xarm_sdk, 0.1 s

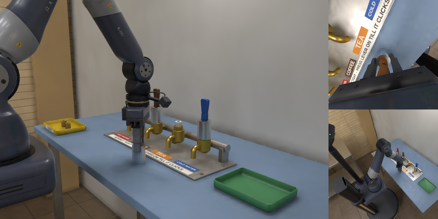R 435 5 53, -1 -1 -100, -70 -71 1, 38. Base. Camera -41 -728 360, 60 77 -22, 79 -61 0
arm.set_servo_cartesian([434.6, 5.0, 53.4, 179.3, 0.3, -44.5])
arm.set_gripper_position(294)
base.move(0.0, 0.0, 0.0)

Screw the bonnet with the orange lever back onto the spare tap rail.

arm.set_servo_cartesian([440.9, 5.0, 83.6, 179.6, 0.2, -44.5])
arm.set_gripper_position(220)
